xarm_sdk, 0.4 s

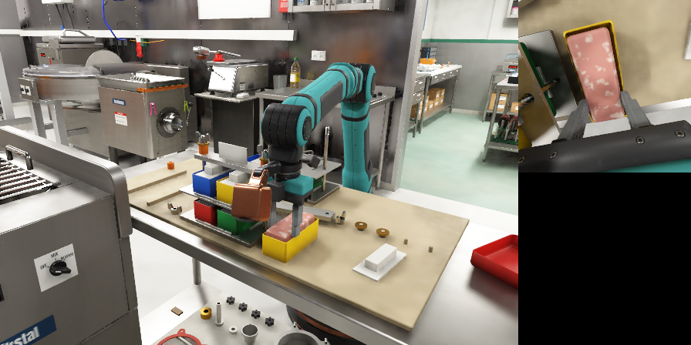R 861 -93 75, -1 0 -100, 28 96 0, 52. Base. Camera 1561 106 465, -88 -32 -34, -35 94 1
arm.set_servo_cartesian([861.4, -92.8, 75.2, 179.9, -0.5, 164.0])
arm.set_gripper_position(398)
base.move(0.0, 0.0, 0.0)

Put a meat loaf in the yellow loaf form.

arm.set_servo_cartesian([863.4, -92.5, 75.8, 179.9, -0.6, 164.0])
arm.set_gripper_position(514)
